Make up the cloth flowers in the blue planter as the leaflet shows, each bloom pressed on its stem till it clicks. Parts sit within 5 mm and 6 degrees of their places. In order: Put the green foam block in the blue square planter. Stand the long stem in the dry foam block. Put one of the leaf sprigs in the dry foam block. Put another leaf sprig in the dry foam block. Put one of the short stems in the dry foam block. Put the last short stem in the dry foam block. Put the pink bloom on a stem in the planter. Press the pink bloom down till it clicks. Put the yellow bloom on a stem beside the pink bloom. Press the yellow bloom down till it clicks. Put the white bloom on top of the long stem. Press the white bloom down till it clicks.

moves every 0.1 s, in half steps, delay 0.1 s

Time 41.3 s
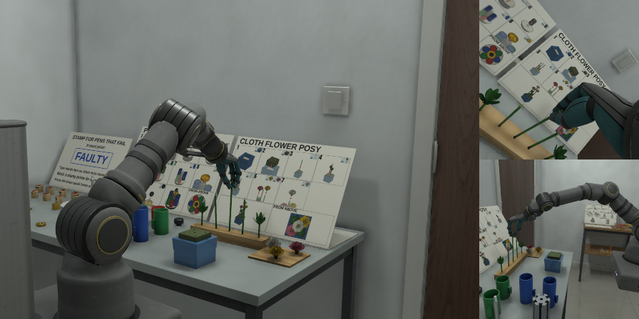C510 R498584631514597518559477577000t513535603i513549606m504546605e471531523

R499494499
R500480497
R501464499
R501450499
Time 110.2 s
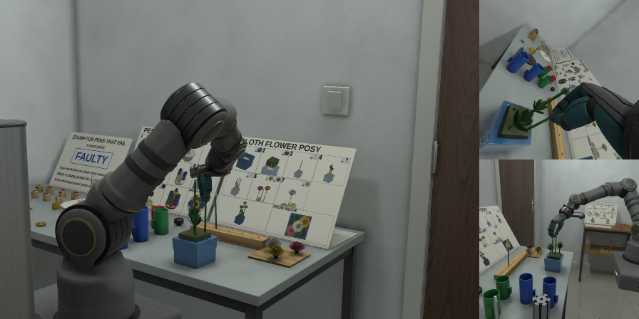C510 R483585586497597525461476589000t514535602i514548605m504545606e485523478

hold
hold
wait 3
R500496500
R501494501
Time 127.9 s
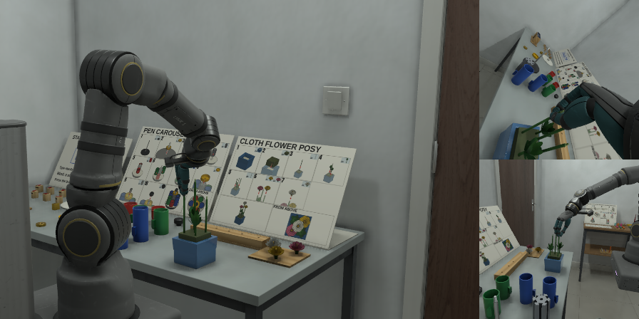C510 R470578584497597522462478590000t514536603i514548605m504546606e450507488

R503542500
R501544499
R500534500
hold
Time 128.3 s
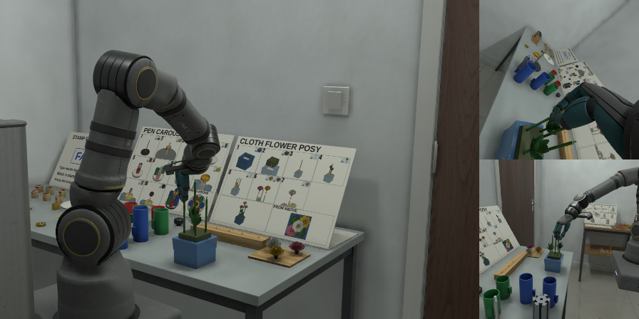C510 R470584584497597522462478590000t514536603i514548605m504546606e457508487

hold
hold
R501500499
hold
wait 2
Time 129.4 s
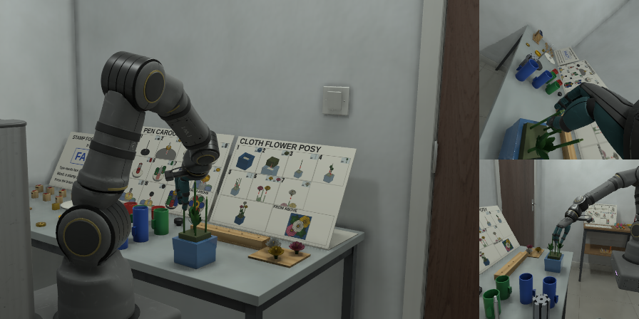C510 R469586584497597522462478590043t513513607i514573608m503565608e458508487

Rt500476496i504516496m501524497
Rm501513497
hold
hold
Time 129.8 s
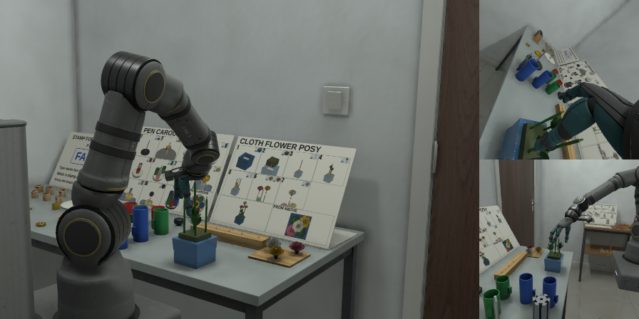C510 R469586584497597522462478590081t513490603i518585605m503589605e458508487

hold
hold
hold
hold
hold
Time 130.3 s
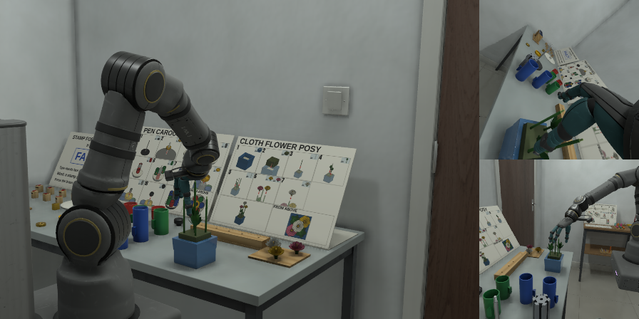C510 R469586584497597522462478590081t513489603i518585605m503589605e458508487

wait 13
R501484501t500508501i500499500m500496500
R504470502t500514501i500493500m500491500
R518458505500504500500t500516501i500491500m500488500
R538460509497508500500t500506500i500493499m500488500
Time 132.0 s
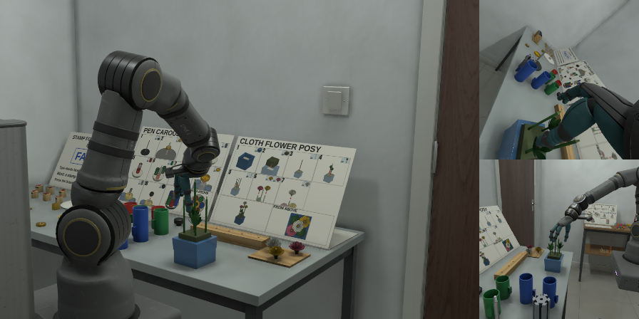C510 R470582584497597522463478590065t513502604i518578606m503581605e456508487

R570474515494518500500t500506500i500493499m500495500
R599494523492528500500i500497499m500495500
R620514528492536500500i500501500m500499500
R634528532490544501500t500508500i500498500m500497500
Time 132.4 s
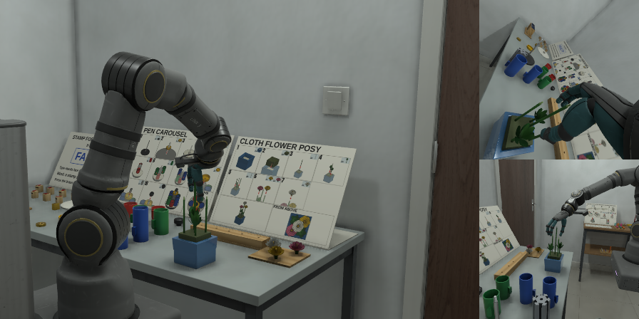C510 R482580587499598519473482595053t513507604i518573605m503573605e461510488

R636538533489546499500t500501500i500498500
R636542533487548501500t500499500m500498500
R636546533487550501500
R634548532489550502500t500498500
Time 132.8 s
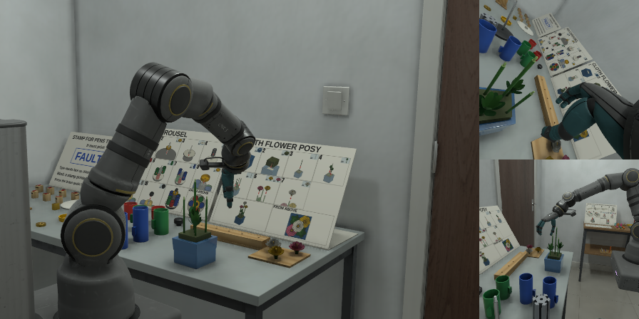C510 R503586591502599512497488599050t513509604i518571605m503572605e471515495

R634550532489550502500
R633552533489550502500
R632558532489550502500
R629562531490548504500
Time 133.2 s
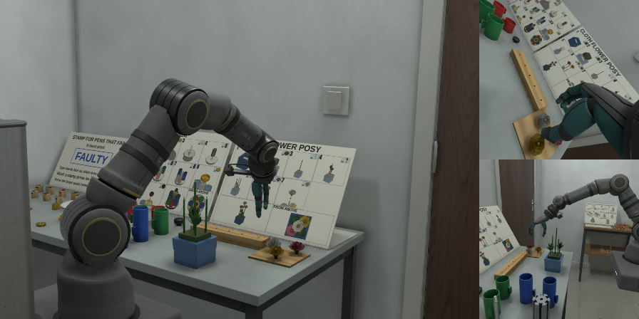C510 R523594596502600505523494597051t513508604i518571605m503571605e477523506

R620570528491544502500
R605572523493538504500
R577568516496528501500
R550556511497518500500
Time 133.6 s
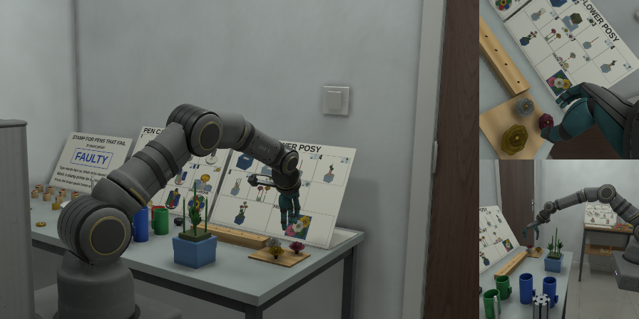C510 R539604600500600501543500590051t513508604i518571605m503571605e483535517

R527536505
hold
hold
hold
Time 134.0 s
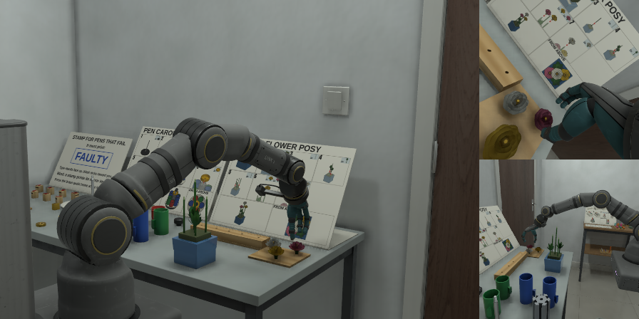C510 R543609601500600500546500589051t513508604i518571605m503571605e484539519

R500500500
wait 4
R499500499
hold
hold
hold
R500508500
R499518499
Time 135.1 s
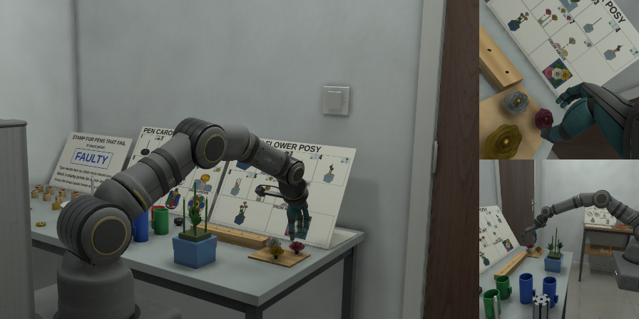C510 R542609601501600500546500589051t513508604i518571605m503571605e484539519

R499530499
R499538499
R500536500
R500532500
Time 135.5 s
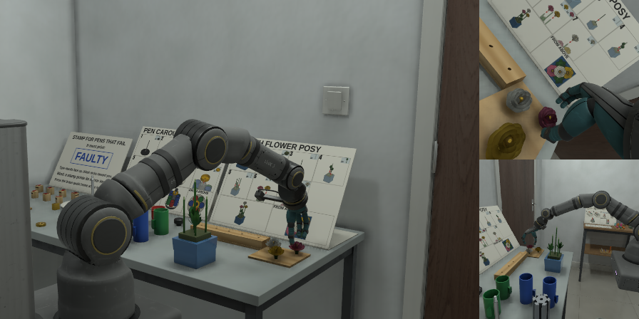C510 R542613601500600500546500589051t513508604i518571605m503571605e485541520

hold
R500512500
hold
hold
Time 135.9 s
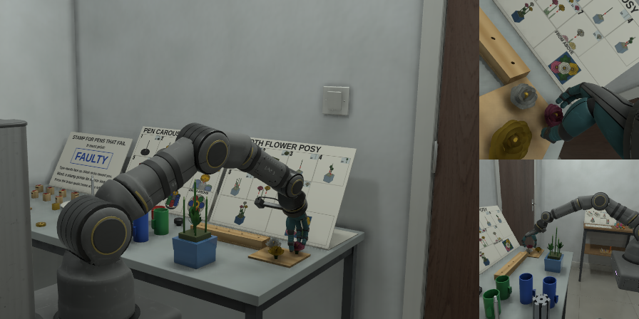C510 R542617601500600500546500589051t513508604i518571605m503571605e485542520

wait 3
Rt500505500i500495500m500495500
hold
Rt500505500i500495500m500495500
Rt500504500i500495500m500495500
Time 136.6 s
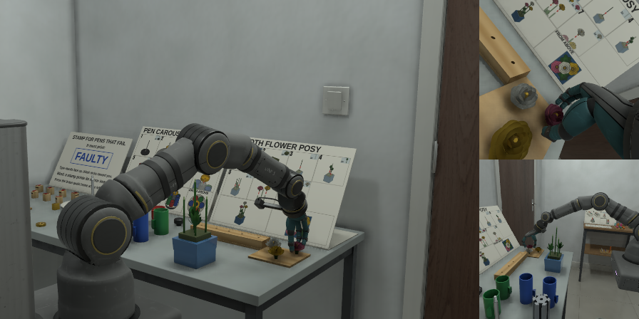C510 R542617601500600500546500589042t513512604i518566605m503567605e485542520

Rt500504500i500495500m500495500
Rt500499500i501500500m500495500
Rt500501500i500499500m500500499
Rt500502500m500501500
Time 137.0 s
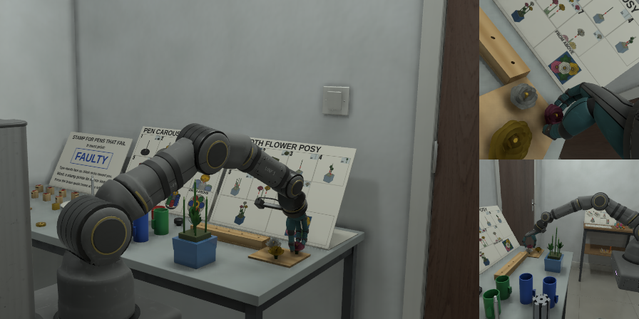C510 R542617601501600500546500589039t513512605i518564605m503563605e485542520

Rt500503500
hold
Rm500499500
Ri500498500
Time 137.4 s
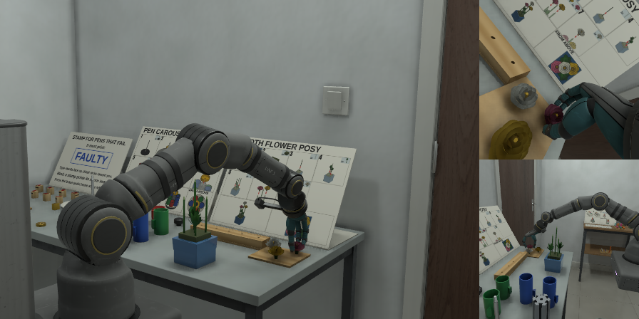C510 R542617601500600500546500589039t513513605i518564605m503565605e485542520

hold
R501490499
R501476499
R492452497
R476428495
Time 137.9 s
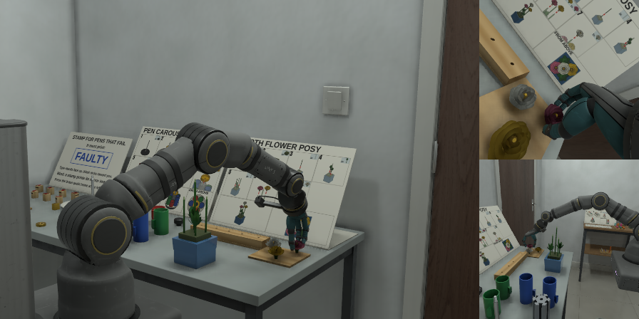C510 R542614601501600500546500589039t513513605i518564605m503564605e484541520

R450408489
R423396484
R400390480
R385392478
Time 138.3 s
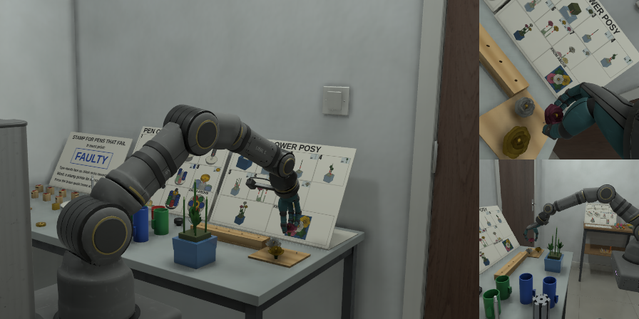C510 R533600599501600500546499589039t513513605i518564605m503564605e477528516

R378396476
R374400474
R372404473
R371404474
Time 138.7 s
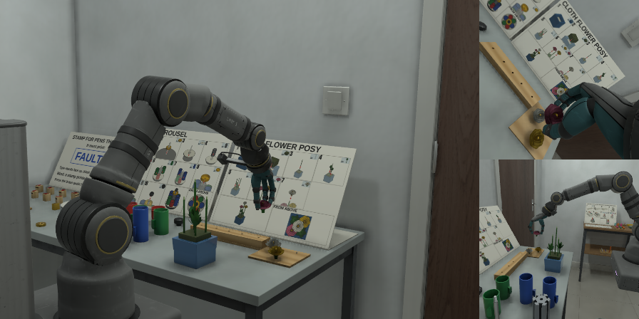C510 R514584595501600501546499589039t513513605i518564605m503564605e463516508

R371406474
R371406474
R370406473
R368406474
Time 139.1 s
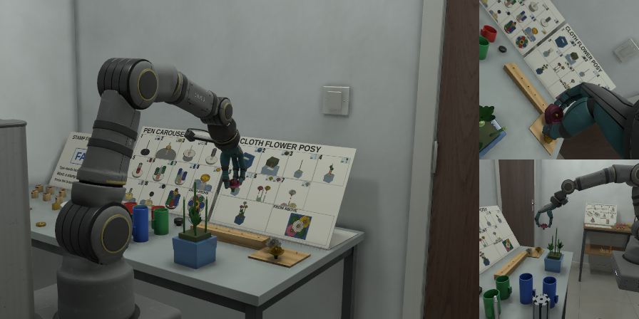C510 R495570591501600501546499589039t513513605i518564605m503564605e451509497

R368406474
R368410474
R375422473
R386442476
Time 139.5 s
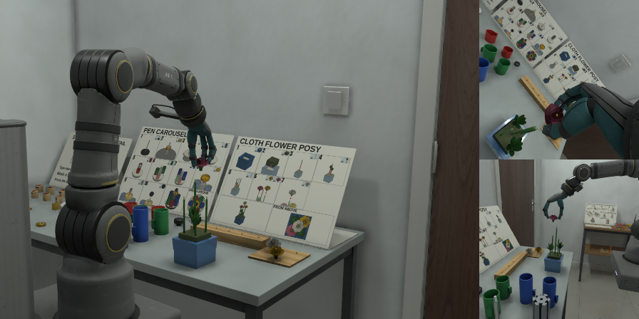C510 R475556588501600501546499589038t513513605i518563605m503564605e443506488

R412478480t500503500m500498500
R445522485i500498500
R482562492
R516592499
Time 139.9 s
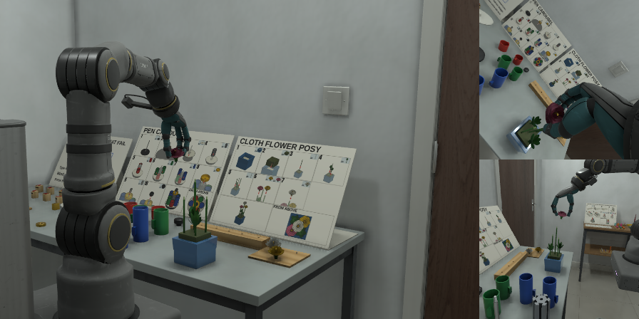C510 R464556585501600500547499589036t513514605i518563606m503563606e440506483

R534598502
R538586503
R531562501
hold
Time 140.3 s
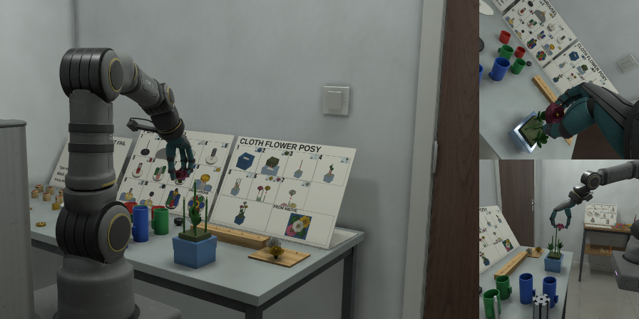C510 R468570585500600500546500589036t513514605i518563606m503563606e442506486

hold
hold
hold
hold
hold
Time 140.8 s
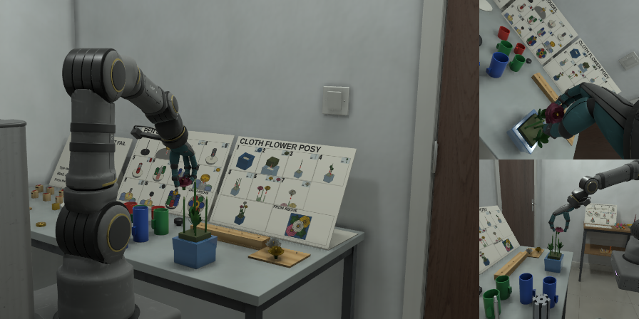C510 R469572585501600500546500589036t513514605i518563606m503563606e442506487

hold
R503500500496500501500
R503500500490500501500
R501500501483500502500
R501502501477500505500
R501500501477500505500
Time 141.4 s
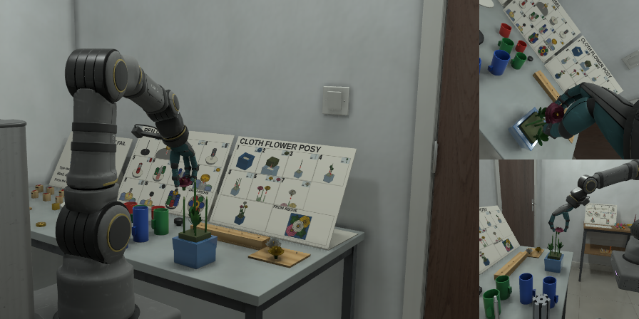C510 R469572585500600493546506588036t513514605i518563606m503563606e443506489

R503502500480500505500
hold
hold
hold
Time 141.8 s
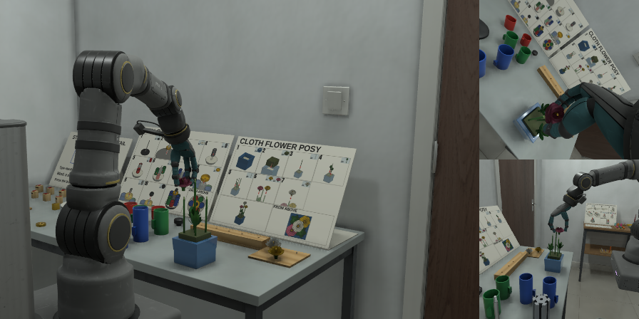C510 R469572585498599485546514588036t513514605i518563606m503563606e445507493

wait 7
R503500500
hold
hold
R503504500497500500500
R501510501493500501500
R501514501
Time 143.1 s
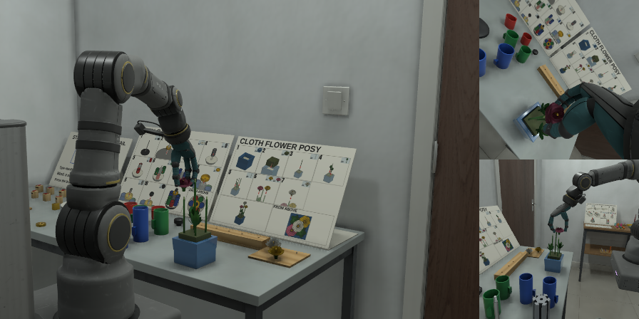C510 R469573585498599484546516587036t513514605i518563606m503563606e445507493

R501514501
R501514501497500500500
R503512500
R503512500
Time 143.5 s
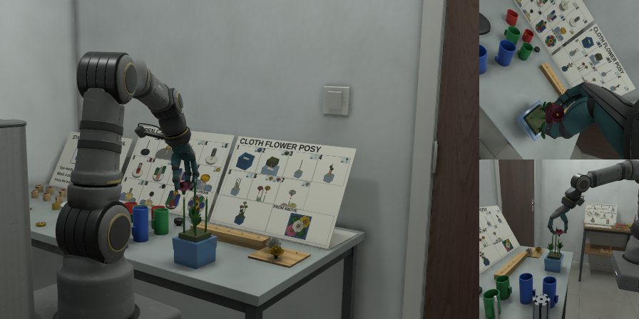C510 R469575585498598481546518587036t513514605i518563606m503563606e446508495

R503512500
hold
hold
hold
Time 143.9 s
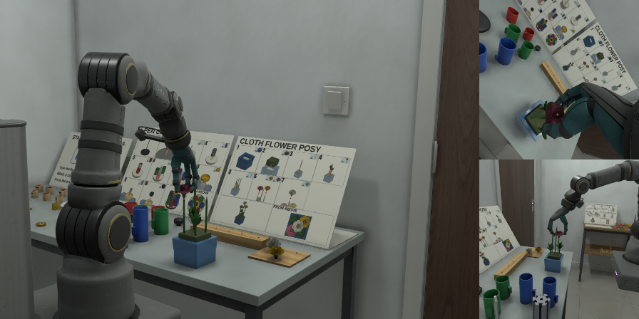C510 R469576585498598481546518587036t513514605i518563606m503563606e446508495

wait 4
Rt500501500i500499500
Rt500499500i500499500m500499500
Ri500501500m500501500
Rt500498500i500502500m500502500
Rt500498500i500503500m500503500
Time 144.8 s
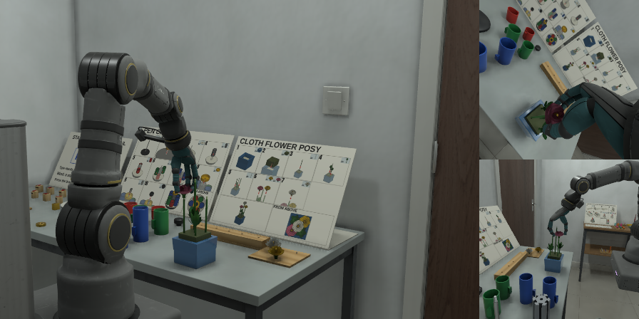C510 R469576585498598481546518587038t513513605i518563606m503564606e446508495

Rt500496500i500505500m500505500
Rt500496500i500506500m500506500
Rm500504500
hold
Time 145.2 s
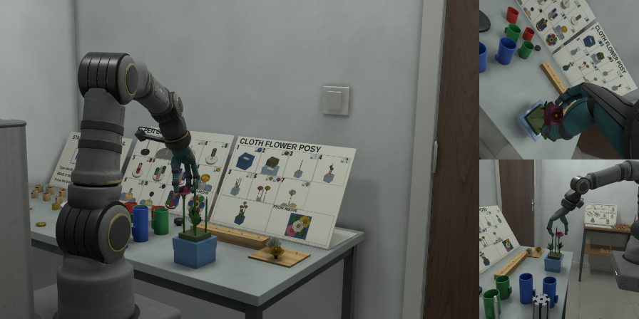C510 R469576585498598481546518587048t513509605i518570606m503570606e446508495

hold
R501496499503500500500
R501492499508500500500
R500484497516500499500
R502478496524500497500
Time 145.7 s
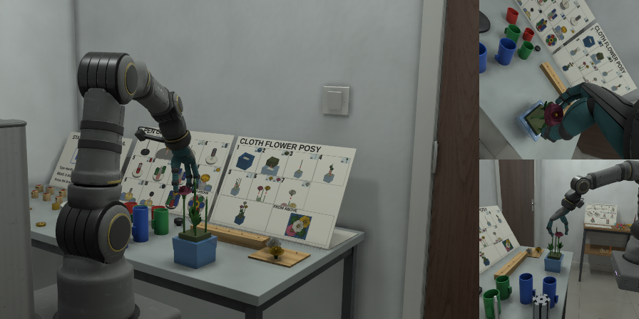C510 R469576585498599483546516587049t513508605i518570606m503570606e445507494

R502476496529500496500
R502476496526502496500
R500482497520502498500
R501488499
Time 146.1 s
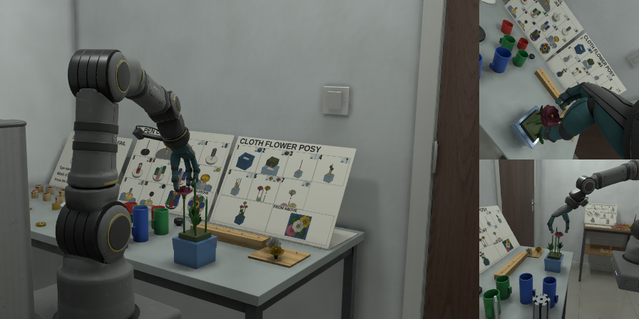C510 R469573585500600496547503588049t513508605i518570606m503570606e442506488

R501494499506500500500
R503498500
hold
hold
